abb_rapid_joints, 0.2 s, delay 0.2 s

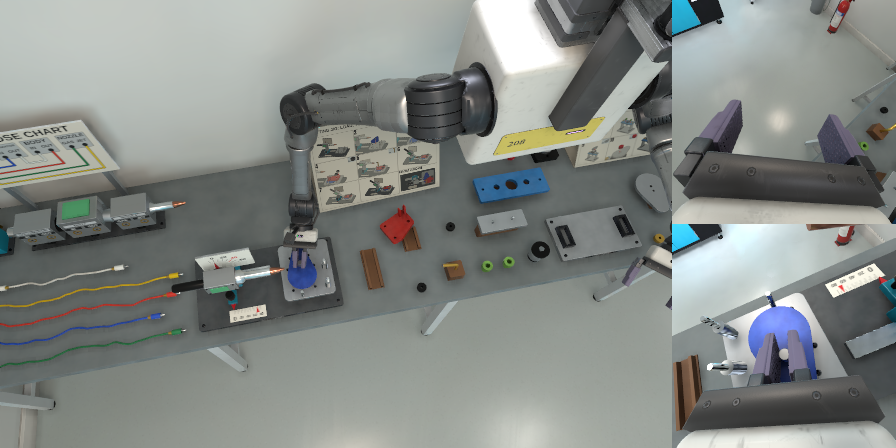R joints -51 34 -6 72 -131 -34 0, 40 -531 104, 79 -23 -57, -28 -96 0, 13. L joints -22 34 1 118 67 -46 132, 372 278 320, 59 -58 -56, -73 -69 -6, 94. Torso joints 716. Base. Camera 538 -514 1411, -42 8 -91, 21 98 -1
T_ROB_R: MoveAbsJ [-51.2,34.0,-5.6,71.5,-130.6,-33.9,0.0], vmax, fine, tool0;
T_ROB_R: g_MoveTo 13.1;
T_ROB_L: MoveAbsJ [-22.4,33.8,0.9,117.9,66.7,-45.7,131.7], vmax, fine, tool0;
T_ROB_L: g_MoveTo 94.0;
Set_torso [715.7];
Set_base [0.0,0.0,0.0];

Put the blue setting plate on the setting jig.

T_ROB_R: MoveAbsJ [-50.4,34.0,-6.2,70.5,-130.8,-34.3,0.4], vmax, fine, tool0;
T_ROB_R: g_MoveTo 0.0;
Set_base [0.1,0.0,0.0];
